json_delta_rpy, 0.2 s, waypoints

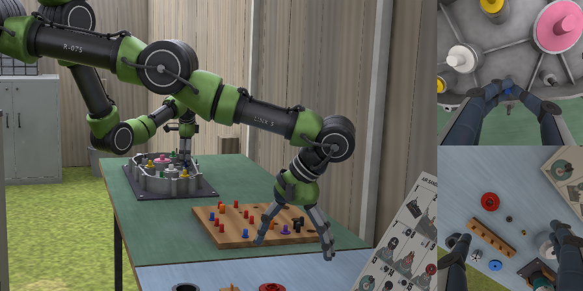R 706 -236 134, 0 -1 -100, 94 -34 0, 126, tips 0 -75 146, 12 74 147, -12 74 147. L 342 699 74, -1 -7 -100, -2 100 -7, 0, tips 0 9 145, 12 -3 146, -12 -8 147. Base. Camera 668 -1392 567, -10 97 -20, 99 11 3

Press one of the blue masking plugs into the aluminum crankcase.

{"right": {"position": {"x": 0.0, "y": 0.1, "z": -0.1}}, "left": {"position": {"x": -1.1, "y": -0.2, "z": -6.0}, "rotation": {"roll": -0.1, "pitch": 0.0, "yaw": 0.0}, "thumb": {"thumb_x": 0.0, "thumb_y": -5.0, "thumb_z": -2.0}, "index": {"index_x": 0.0, "index_y": 3.0, "index_z": -1.0}, "middle": {"middle_x": 0.0, "middle_y": 5.0, "middle_z": -2.0}}}
